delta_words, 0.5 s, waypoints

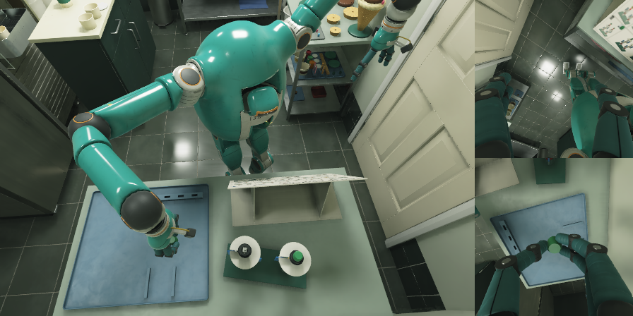R -194 674 151, -1 100 -1, -13 -1 -99, 12, tips 0 -17 145, 12 11 145, -12 15 146. L 435 579 695, 0 100 0, -83 0 -55, 126, tips 0 75 145, 12 -74 147, -12 -74 147. Base. Camera 939, -3 86 51, 100 3 0

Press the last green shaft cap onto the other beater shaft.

R right 156 up 23 near 18 tipaway 0 close 12t500522489i500486493m500478489 L right 0 tipaway 0 B500500500
